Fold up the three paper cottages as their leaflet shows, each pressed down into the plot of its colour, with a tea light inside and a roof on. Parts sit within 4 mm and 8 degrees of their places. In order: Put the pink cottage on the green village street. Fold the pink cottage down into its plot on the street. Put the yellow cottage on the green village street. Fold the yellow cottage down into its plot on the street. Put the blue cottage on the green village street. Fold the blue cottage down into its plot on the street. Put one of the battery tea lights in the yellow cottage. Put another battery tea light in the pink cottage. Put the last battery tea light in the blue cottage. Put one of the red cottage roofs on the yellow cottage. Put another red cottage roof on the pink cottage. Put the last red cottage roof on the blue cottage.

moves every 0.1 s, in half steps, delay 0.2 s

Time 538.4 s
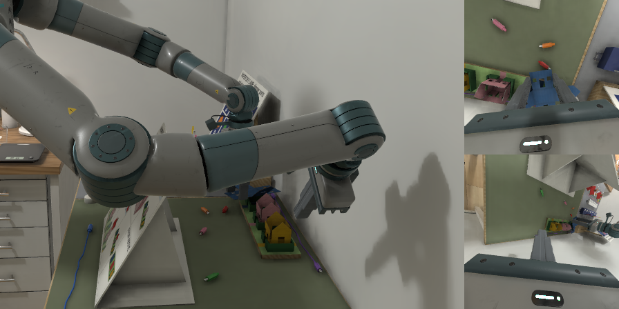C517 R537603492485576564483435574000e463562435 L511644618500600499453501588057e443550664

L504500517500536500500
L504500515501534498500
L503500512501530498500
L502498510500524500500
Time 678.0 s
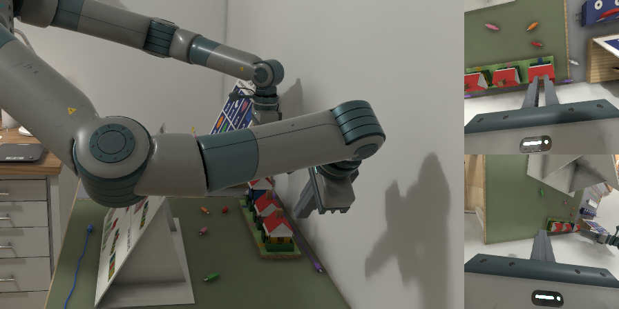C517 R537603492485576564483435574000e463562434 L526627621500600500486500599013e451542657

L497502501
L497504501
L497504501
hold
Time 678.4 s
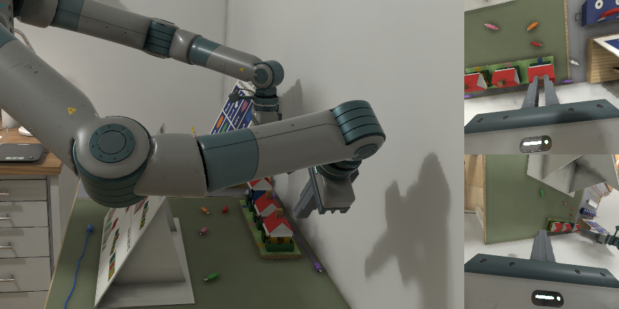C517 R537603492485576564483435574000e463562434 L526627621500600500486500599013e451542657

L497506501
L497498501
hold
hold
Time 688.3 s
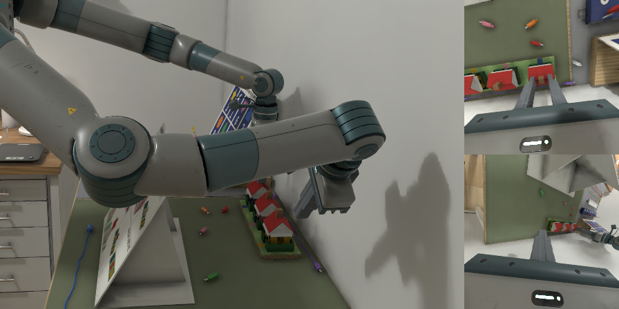C517 R537603492485576564483435574000e463562434 L527632621499600500486500599032e451545656

L498456499500500500508
L498460499
L498468499
L496480500
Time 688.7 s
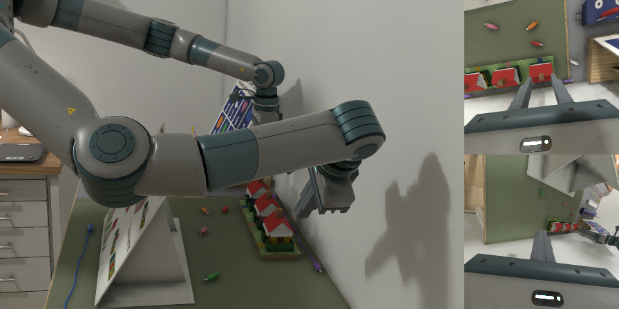C517 R537603492485576564483435574000e463562434 L527626621500600500486500599048e451542657

hold
hold
hold
hold
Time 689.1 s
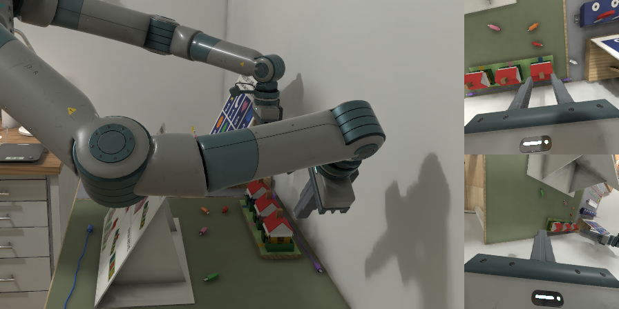C517 R537603492485576564483435574000e463562434 L526623621499600500486499599048e451540658

R497498501500500500520 L490494502500500500504
R497498501500500500535 L482488506500500500513
L469480506
R495496502500500500515 L457474508499500497511
L446470509
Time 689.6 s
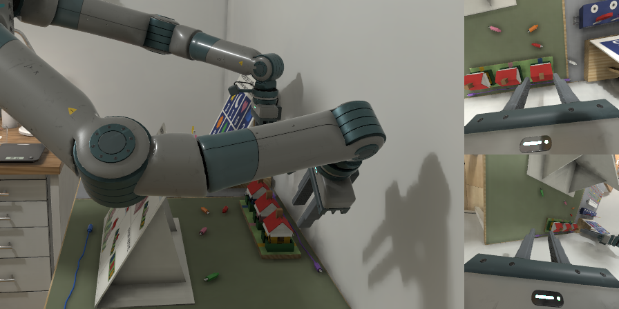C517 R537603492485576564483434574034e463562435 L526623621499600501486499599061e451540659

R496496500500500500515 L435470514498500499506
R497498501 L428472517
R497498501500500500515 L422474519499500502505
L421478523
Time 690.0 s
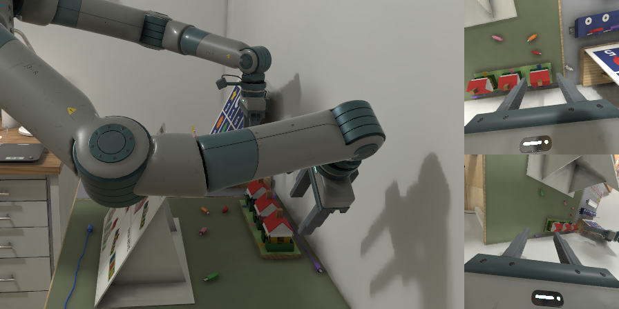C517 R536602492485575564483434574064e463562434 L517618623501600500486500599078e445538667

R497498501500500500515 L420482524499500502506
L419482526
R497498501498500499505 L417482525499500502505
L419482526
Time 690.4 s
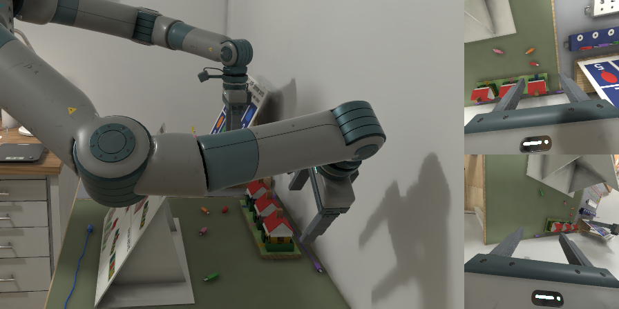C517 R536603492485575564483434573094e463562435 L506615626501600500486500599089e438536677

L420482524500500500504
L428484521
L436488518
L450490515
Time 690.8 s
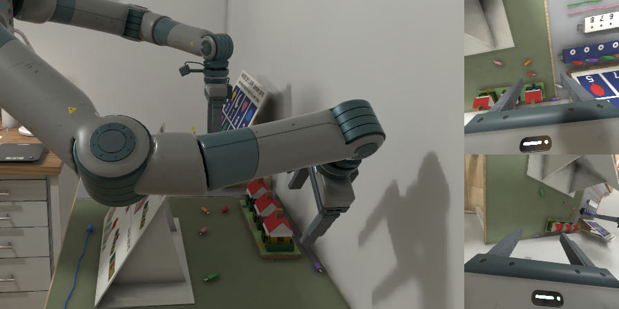C517 R536603492485576563483435574099e463562435 L492612630501600500486500599098e428535685

L462492512
hold
L488496503499500502505
hold
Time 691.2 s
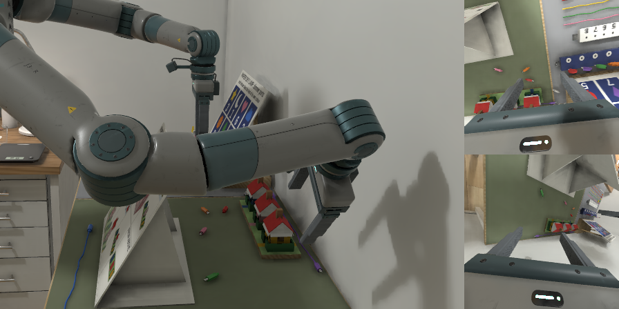C517 R536603492485576563483435574099e463562435 L484610633501600500486500599098e422534691

L496498500499500502497
hold
hold
hold
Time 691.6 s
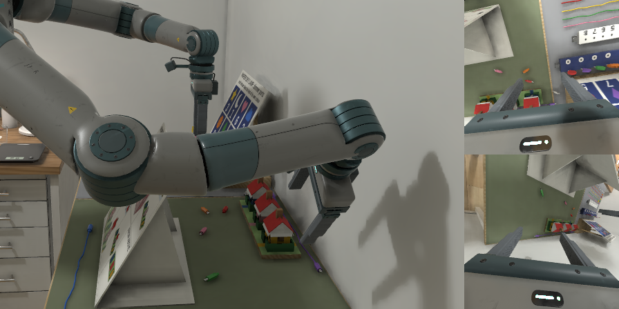C517 R536603493485576563483435574099e463562435 L483610633500600500486500599100e421533691

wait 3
R496498498 L501498498
hold
hold
R498498499
hold
hold
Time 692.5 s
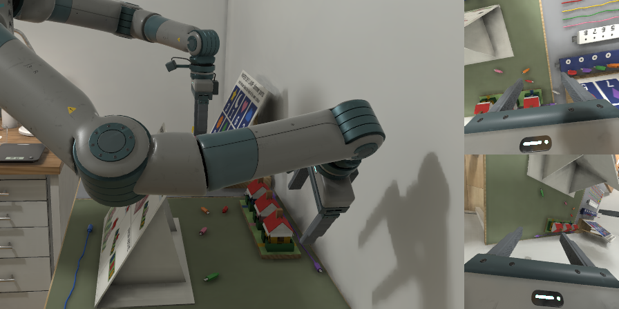C517 R536603492485576563483435574099e463562435 L483610633500600500486500599100e421534691

hold
hold
hold
hold
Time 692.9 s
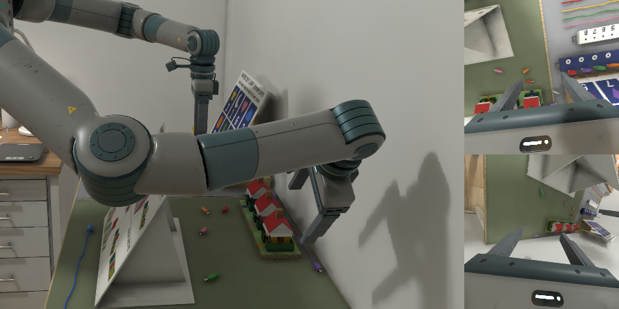C517 R536603492485576563483435574099e463562435 L483610633500600500486500599100e421534691

hold
hold
hold
hold
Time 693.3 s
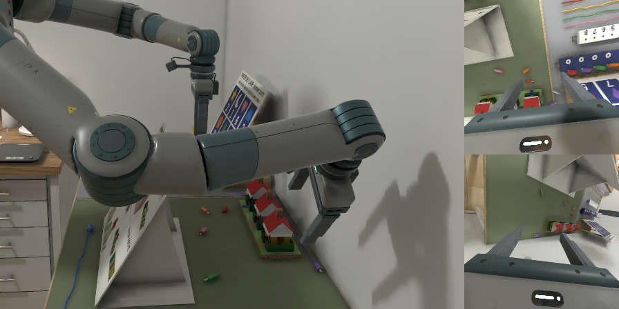C517 R536603492485576563483435574099e463562435 L483610633500600500486500599100e421534691

done
